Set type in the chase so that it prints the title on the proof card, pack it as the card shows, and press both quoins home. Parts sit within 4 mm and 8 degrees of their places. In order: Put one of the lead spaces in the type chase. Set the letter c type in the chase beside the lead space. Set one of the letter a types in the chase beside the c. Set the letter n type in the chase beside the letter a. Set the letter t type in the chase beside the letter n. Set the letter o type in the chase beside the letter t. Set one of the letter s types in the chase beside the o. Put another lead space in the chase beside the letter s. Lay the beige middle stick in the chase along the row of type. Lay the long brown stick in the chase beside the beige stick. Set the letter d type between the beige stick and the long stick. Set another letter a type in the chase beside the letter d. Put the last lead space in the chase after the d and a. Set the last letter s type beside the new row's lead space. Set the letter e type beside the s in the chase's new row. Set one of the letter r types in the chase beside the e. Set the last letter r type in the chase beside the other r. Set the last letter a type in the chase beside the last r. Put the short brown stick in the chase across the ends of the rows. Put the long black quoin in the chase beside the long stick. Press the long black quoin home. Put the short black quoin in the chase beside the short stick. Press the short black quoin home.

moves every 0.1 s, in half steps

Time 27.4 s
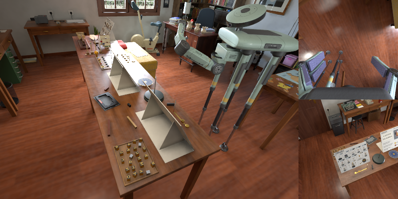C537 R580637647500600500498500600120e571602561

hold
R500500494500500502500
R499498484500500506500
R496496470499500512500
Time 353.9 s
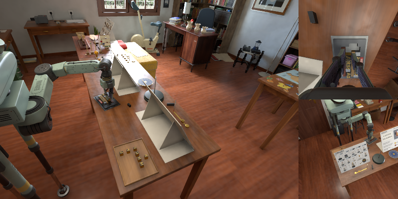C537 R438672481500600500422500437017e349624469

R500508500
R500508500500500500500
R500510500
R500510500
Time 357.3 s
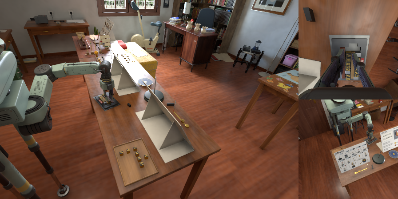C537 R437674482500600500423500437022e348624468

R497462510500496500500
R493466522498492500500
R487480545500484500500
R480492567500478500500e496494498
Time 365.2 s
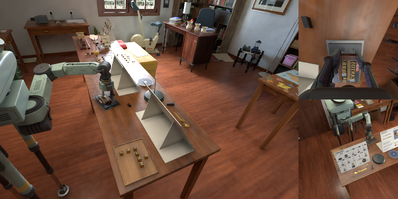C537 R437674476500600500423500437047e348623468

R500508500
R502510500
R500512500
R500512500502500500500
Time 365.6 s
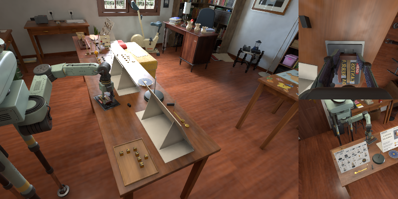C537 R437676476500600500423500436047e348625468

R500512500
R500510498
R500508498
R498504500
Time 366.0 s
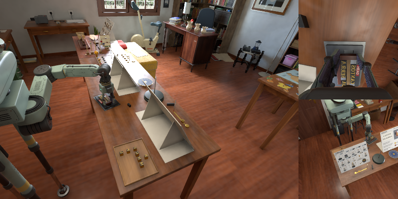C537 R437678476500600501423501436047e347626468

R498502502
hold
hold
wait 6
R500500500500500500515
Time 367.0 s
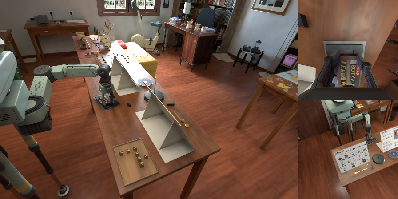C537 R437679476500600501423501436047e347626468

R500500500500500500506
hold
hold
hold
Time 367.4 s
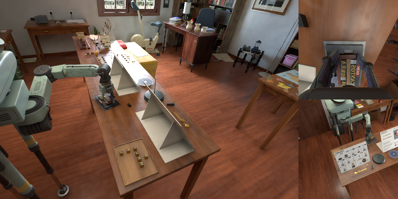C537 R437679476500600501423501436053e347626468

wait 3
R500494500
R500484500
R500472500
R500462500e502476496
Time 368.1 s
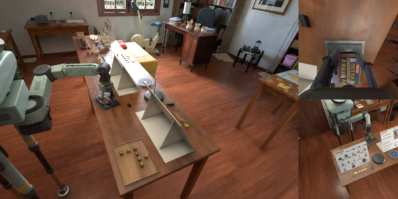C537 R437676476500600501423501436053e347625468

R500450500
R502442500498500500469
R504444496498492500500
R507450492500484500500e512464493
